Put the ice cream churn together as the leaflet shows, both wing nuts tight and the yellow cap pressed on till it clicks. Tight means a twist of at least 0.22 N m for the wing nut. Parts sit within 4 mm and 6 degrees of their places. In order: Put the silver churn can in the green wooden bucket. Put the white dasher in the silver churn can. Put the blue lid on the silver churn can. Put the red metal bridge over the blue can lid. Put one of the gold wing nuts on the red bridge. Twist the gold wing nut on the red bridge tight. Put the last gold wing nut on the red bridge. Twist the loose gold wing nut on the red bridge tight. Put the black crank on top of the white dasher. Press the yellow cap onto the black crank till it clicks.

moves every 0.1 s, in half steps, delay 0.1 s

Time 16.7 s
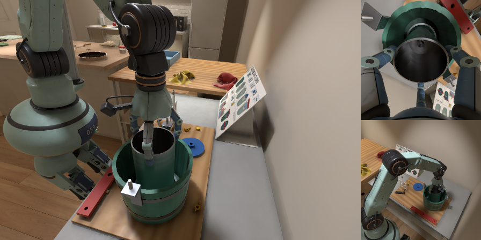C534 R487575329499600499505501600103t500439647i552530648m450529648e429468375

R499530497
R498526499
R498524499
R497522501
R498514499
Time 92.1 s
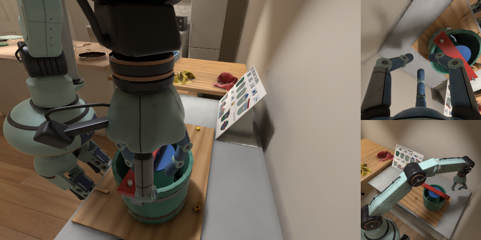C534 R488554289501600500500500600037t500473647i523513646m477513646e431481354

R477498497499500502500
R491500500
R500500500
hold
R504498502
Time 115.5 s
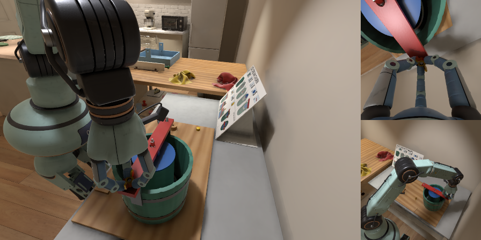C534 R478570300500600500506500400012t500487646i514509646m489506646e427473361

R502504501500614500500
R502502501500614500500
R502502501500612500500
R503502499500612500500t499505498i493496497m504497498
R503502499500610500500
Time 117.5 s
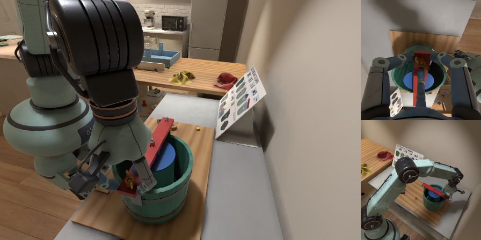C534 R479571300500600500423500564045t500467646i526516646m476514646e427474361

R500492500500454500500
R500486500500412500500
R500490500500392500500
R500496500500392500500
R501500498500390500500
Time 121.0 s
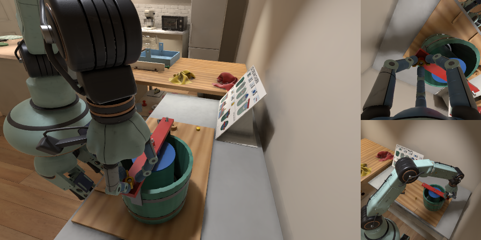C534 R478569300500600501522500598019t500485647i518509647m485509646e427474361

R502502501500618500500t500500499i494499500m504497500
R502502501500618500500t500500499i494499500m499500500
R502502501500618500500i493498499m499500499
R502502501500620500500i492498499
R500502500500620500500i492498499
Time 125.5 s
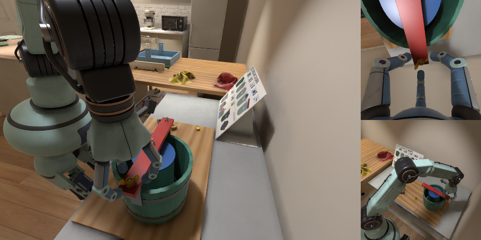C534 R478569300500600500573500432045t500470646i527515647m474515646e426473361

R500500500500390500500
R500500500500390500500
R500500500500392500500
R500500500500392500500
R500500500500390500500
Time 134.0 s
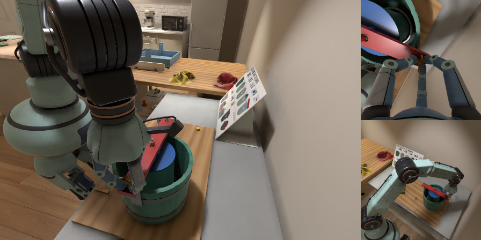C534 R478570299500600500459500409014t500483647i513507647m491510649e427474361

R503500504500610500500t500507497i491495495m509489493
R504500502500610500500t500510496i489494494m511488491
R504500502500610500500t500507497i492495496m508491494
R504498502500608500500t500501499i498499499m502497498
R504498502500602500500t500498500i502501500m498500500
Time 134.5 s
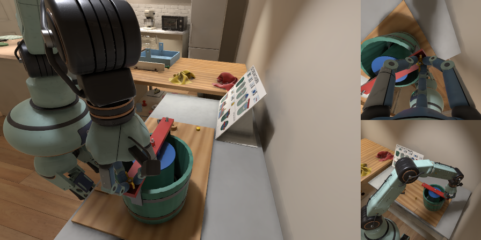C534 R478570300499600500400499499011t500484646i511507646m494510647e427474361

R504500500498564499500t500496500i504502500m496501500
R503500499498524499500t500494500i505503500m494501500
Rt500484500i514508500m478508499
Rt500489501m476508499
Rm477507498
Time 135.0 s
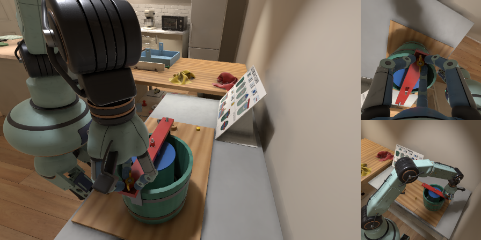C534 R478570300500600500407500537025t500476646i517510646m489514647e427474361

Rt500499500m488500499
R500498500500492500500m500497501
R500496500500454500500m505496501
R500496500500416500500
R500496500500398500500
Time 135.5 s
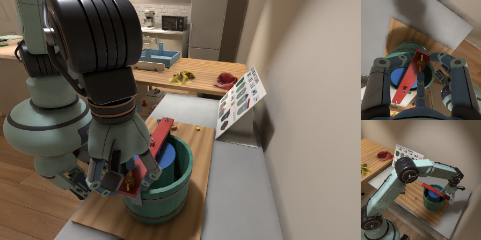C534 R478570300500600500401500515047t500469646i527516646m471516647e427473361

R500498500500392500500
R500500500500392500500
R500500500500392500500
R500500500500392500500
R498500499500392500500
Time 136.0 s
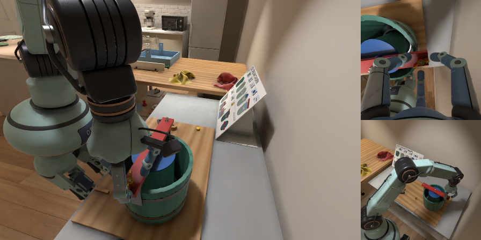C534 R478569300500600500427500432046t500469646i527516646m473516646e427473362

R498500499500392500500
R500500500500394500500
R500500500500394500500
R500500500499392502500
R500500500499392502500
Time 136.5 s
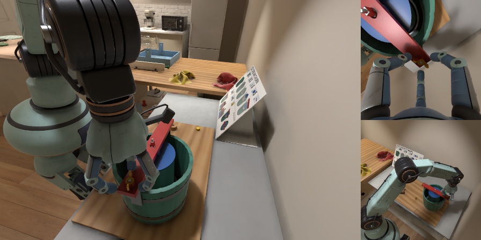C534 R478569300500600500518500402046t500469646i527516646m473516646e427473362

R500500500500392500500
R500500500502392501500
R500500500502392501500
R500504500500392500500
R501506498500400500500t500505500i497498500m504498500
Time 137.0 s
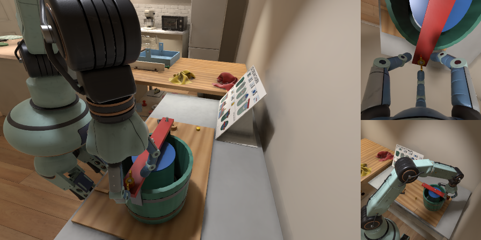C534 R478569300500600500593500463046t500469646i527516646m473516646e427473361

R500504500500438500500
R500502500500476500500m504498500
Rt500505500i497498500m504498500
Ri497498500m504498500
Rt500504500i497498500m504498500
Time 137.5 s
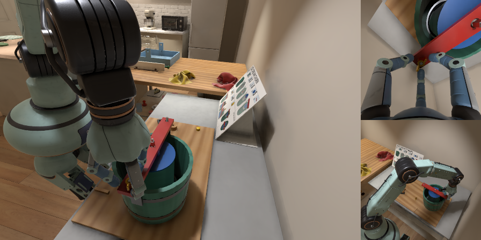C534 R478570300500600500599500511036t500475646i524514646m477513646e427474361

Rt500504500i497498500m504498500
Rt500504500i497498500m504497500
Rt500504500i497498500m504497500
Rt500504500i497498500m504497500
Rt500504500i497498500m504498500
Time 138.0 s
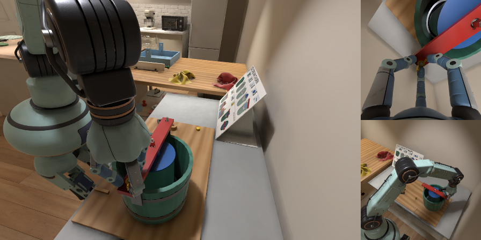C534 R478570300500600500599500511024t500481646i519511646m483510647e427474361

Rt500504500i496498500m499500500
Rt500504500i501501500m499500500
Rt500501499i498499499m503498498
Rt500506497i493495496m511493495
Rt500510494i486491492m516490491
R500500500500508500500t500512494i485490492m516490491
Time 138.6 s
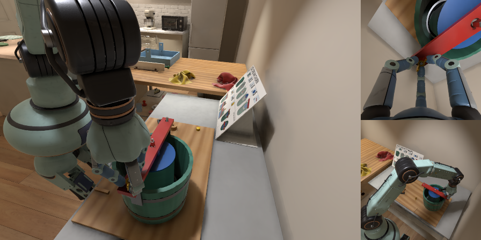C534 R478570300500600500599500511017t500486646i516510646m486509646e427474361

R500498500500544500500t500512494i490492495m513491493
R500498500500584500500t500510495i493494497m509492495
R500498500500602500500i493494496m508490494
R500498500500604500500t500511494i491494495m509489493
R500500500500606500500t500513494i490494495m510488493
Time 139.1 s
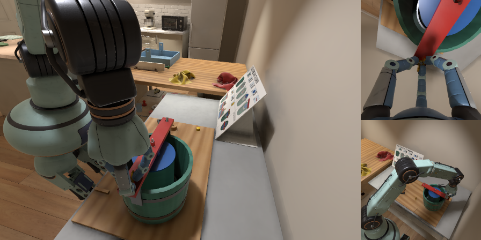C534 R478570300500600500592500460012t500486646i513507645m490509645e427474361

R502500501500606500500t500511495i492496496m507489495
R500500500500606500500t500509496i495498498m503489496
R500500500500604500500i495499498m503487496
R499500502500606500500t500510495i494500498m502485495
R499500502500606500500t500512494i492499497m503483494
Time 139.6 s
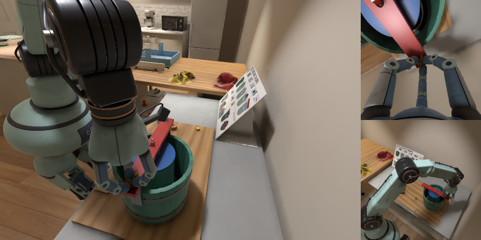C534 R478570299500600500508500400012t500485646i513505644m492511645e427474361

R501500503500606500500t500514492i492498496m503481493
R501500503500600500500t500514493m502480494
R501498503498566499500
R501498503498528499500t500511495i496500499m502484496
R503498504499510502500t500504498i499501500m500496499
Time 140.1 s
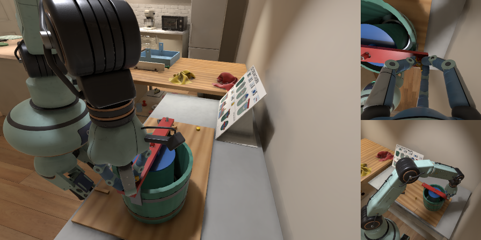C534 R478570299500600500436500423011t500485646i511504643m497514643e427474361

R503498504499506502500t500499499i501501500m497500500
Rt500497500i502502500m494500501
Rt500494500i503503500m493500501
Rt500484500i514510501m479501502
Rt500483500i513509503m475502503
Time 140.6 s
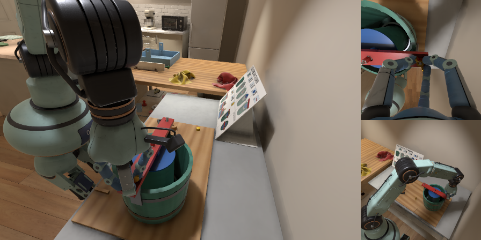C534 R478570300500600500434500425019t500482646i513506644m496519643e427474361

R501500503m474501503
Rt500498500m481499501
R502496501t500503500m496496500
R500478504500494500500m503495500
R499458515500486500500t500501500i499500500m501499500
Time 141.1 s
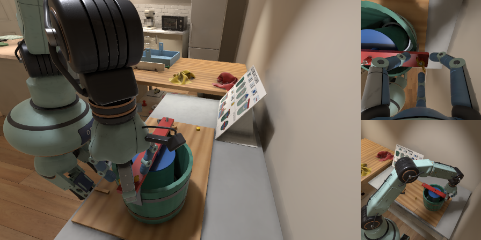C534 R479570300500600500433500425051t500468646i526515647m468519646e427474361

R499458538500468500500t500504499i495497498m505497499
R498468560500446500500t500498500i502502500m501500500
R500472579500428500500i503502500
R500472592502420501500t500496501i505503501m499501501
R502474600502414501500
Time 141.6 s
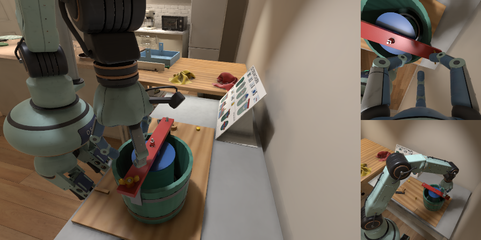C534 R478560312500600499467499406046t500469646i526515646m472516646e422466371

R505476599502414501500t500498500i503501500m498501500
R505478599502414501500i502501500
R504478601502414501500t500498500i503501500m498501500
R501482602502414501500i502501500
R502486600502414501500t500498500i502501500m498501500
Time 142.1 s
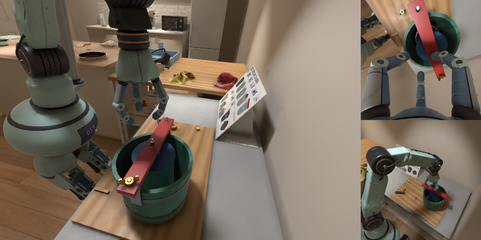C534 R479553342500600499552499415053t500465647i530517647m470518646e412456390

R501488598502414501500i501501500
R499492597502414501500t500498500i502501500m498501500
R499506594502418501500
R500522588502424501500t500498500i502501500m498501500
R503546569502426501500
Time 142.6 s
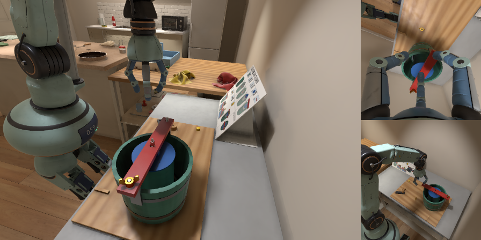C534 R479552366500600499596500471058t500463647i532518647m468519646e406453397

R503566547502426501500t500498500i502501500m498501500
R502584530502424501500i501501500
R501596521503418499500t500498500i502501500m498501500
R500600509503414499500i501501500
R499600502500414500500t500498500i502501500m498501500
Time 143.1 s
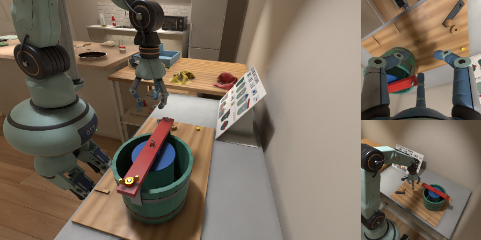C534 R479571378500600500591500542063t500461647i534519647m466520646e413455397

R496602498500412500500t500498500
R495600497501414498500t500498500i502501500m498501500
R496598498501416498500t500498500
R500592500498420499500i501501500
R500576500498440499500
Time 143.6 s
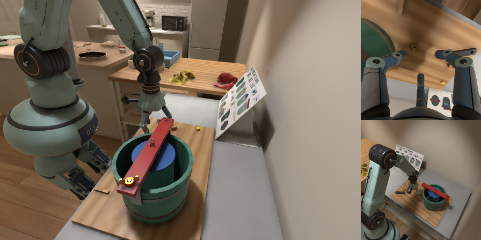C534 R478601378499600500525500597068t500458647i536521646m463521646e434467392

R500554500501466498500
R500528500501486498500
R500508500
hold
hold
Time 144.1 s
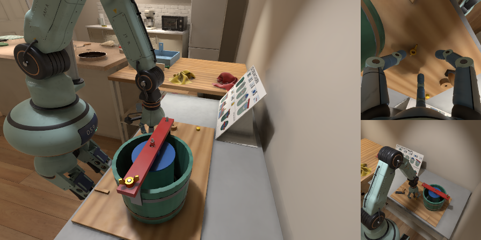C534 R478611378500600500503500600069t500457647i537521646m463521646e439471390

R501518498
R499536497
R501540498
R504532502
R503522508
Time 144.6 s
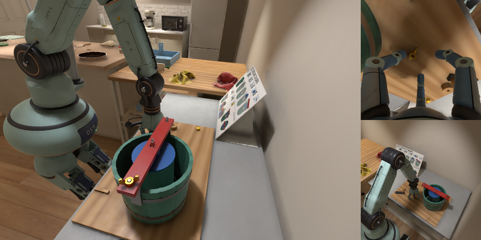C534 R478617378500600500503500600069t500457647i537521646m463521646e443475389

R501512512
R501502512
R499496511
R501492512
R502488513
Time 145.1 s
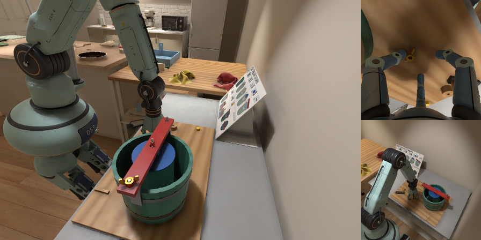C534 R479619381500600500503500600069t500457647i537521646m463521646e445477390

R503478515
R502470517
R503468515
R502472513
R502482505
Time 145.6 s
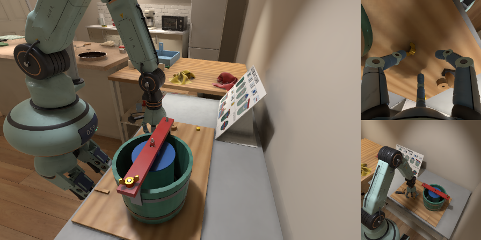C534 R480612385500600500503500600069t500457647i537521646m463521646e440472394

hold
R500500500
hold
hold
hold
R514498494
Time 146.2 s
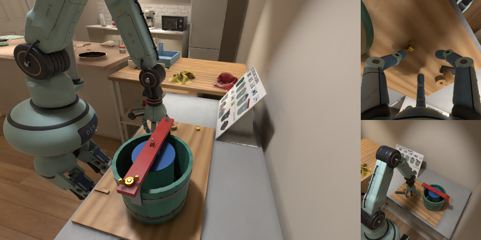C534 R480611385500600500503500600069t500457647i537521646m463521646e440471394

R527494487500506500500
R527496487500536500500
R518500491500570500500
R513500493500588500500
R513498493500594500500
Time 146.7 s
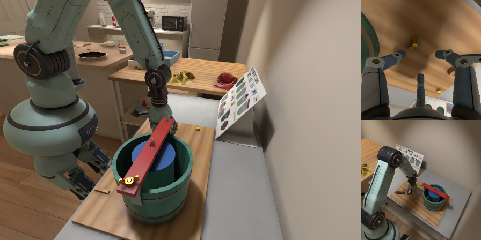C534 R485610383500600500537500593069t500457647i537521646m463521646e441473393

R513498493500596500500
R513500493500596500500
R515500492500594500500
R516498490500586500500
R510498494500554500500
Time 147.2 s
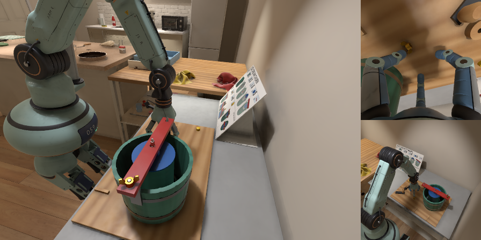C534 R489610381500600500597500523069t500457647i537521646m463521646e443474392

hold
hold
R500500500
R502502501
R502510501
R502520501
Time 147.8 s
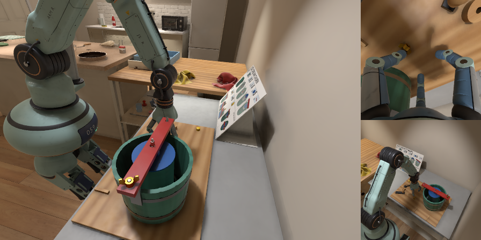C534 R490610380500600500599500514069t500457647i537521646m463521646e444475392

R501526498
R501528498
R502526501
R500522504
R498518504
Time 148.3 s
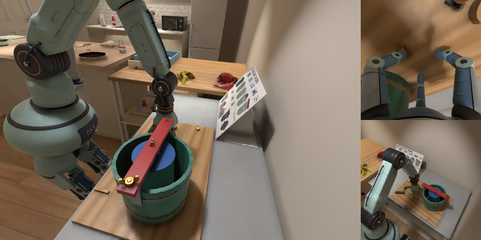C534 R490616380500600500599500515069t500457647i537521646m463521646e447479391

R499512502
R501508503
R500504504
R500504504t500501500
R501504507
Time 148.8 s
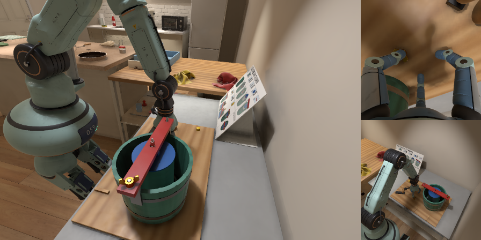C534 R490619381500600500599500515070t500456647i537521646m463521646e449481391

R501504507t500502500
R501506507t500503500
R501506507t500504500
R501506507
R502506505t500503500
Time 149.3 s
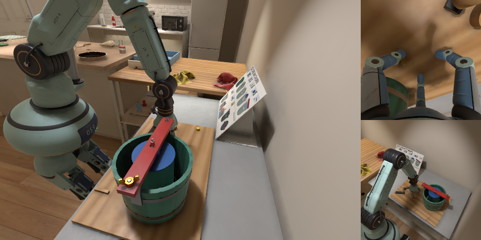C534 R490620383499600500599501515070t500456647i537521646m463521646e449481392

R502506505
R502504505
R503498506
R502476510t500499500
R502458514t500498500
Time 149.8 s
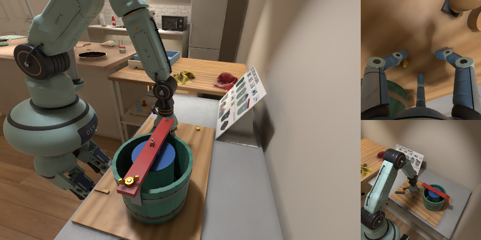C534 R490620385500600500599500515068t500459647i537521646m463521646e449480393

R499468511
hold
hold
R500500500
R496498498
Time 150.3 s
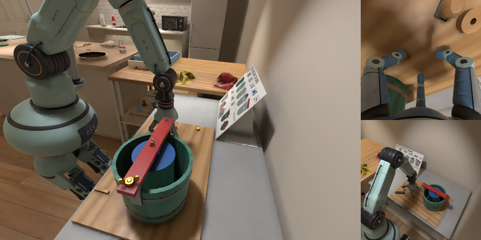C534 R490615386500600500599500515069t500457647i537521646m463521646e446477394

R487494491
R474492480500506500500t500506500i496498500m505497500
R469490477500536500500t500510500m509495500
R470490480500564500500t500512500i491495500m510494500
R473492483500568500500t500512500i490494500m510494500
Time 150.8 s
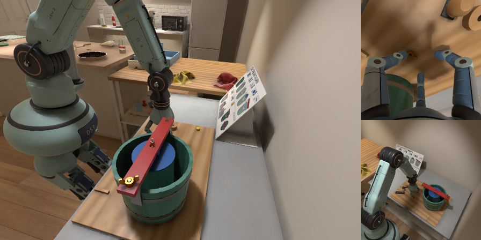C534 R486613383500600500600500503061t500462647i534520647m467519646e443475392

R474494484500556500500t500505500i490494500m504498500
R484496492500530500500t500504500i496497500m504498500
Rt500501500i499500500m501500500
Rt500505498i496498498m506497498
Rt500501500i498499500m502499500
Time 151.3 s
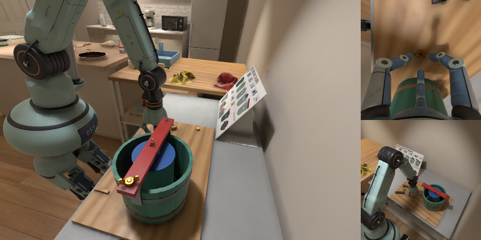C534 R481612380500600500593500464040t500473647i525514647m476514646e440472391

R500504500t500504499i495497499m504497499
R498524499t500506498i492495497m507496497
R498544499t500501500i499499500m501499500
R498552499t500497501i503501501m497502501
R496546500t500495502
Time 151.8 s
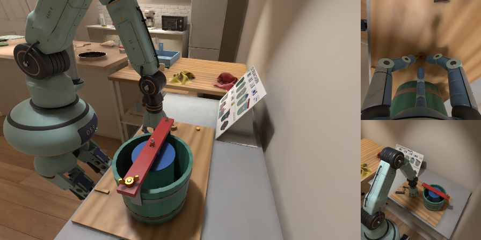C534 R480617380500600500594500465025t500479645i518510644m482510644e444476390

R497528501
Rm499501501
R500502500
Rt500504501i497498501m504498501
Rt500504500
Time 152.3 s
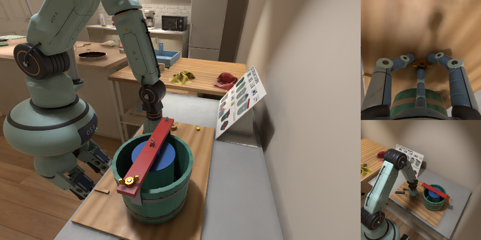C534 R480623380500600500594500465035t500475647i522512646m478513646e448480389

Rt500505500i496498500
Rt500506500i495498500m505497500
Rt500505500i495498500m505497500
Rt500505500i495498500
Rt500505500i495497500m505497500
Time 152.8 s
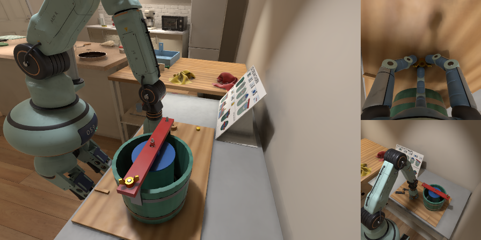C534 R480623380500600500594499465021t500483647i516509647m483509647e448480389

Rt500505500i495497500m505497500
Rt500505500i495497500m505497500
R500502500t500505500i495497500m501500500
R500494500t500502499i496498498m504498498
R500482500t500505496i492496495m509496495
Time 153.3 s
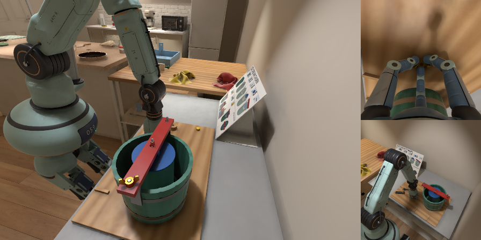C534 R480622380500600500594500465013t500488648i513507648m485508648e447479389

R500466500i492496495m510495495
R500458500m509496496
R502472501t500504498
Rm508496496
R500500500
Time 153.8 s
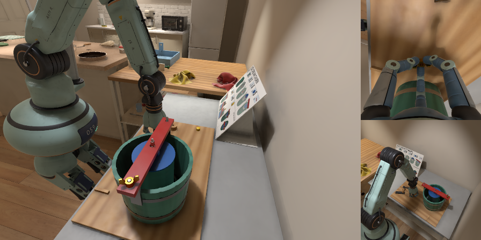C534 R480615380500600500594500465012t500488646i513506647m486507647e443474391

hold
R500494500
R502470501
R501440503
R502414501
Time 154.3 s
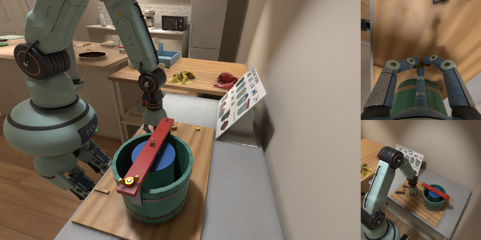C534 R480609380501600500594500465012t500488646i513506647m486507647e438470392

R503402499
R502396501
R501396503
R502406501
R503424499501498503500
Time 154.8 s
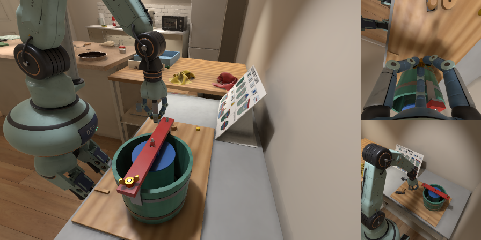C534 R481581380501600500594499465012t500488646i513506647m486507647e420458396

R502450496501484503500
R500470496499466502500
R499484497500440500500t500504499i491498496
R500488500500416500500
R500490500500406500500
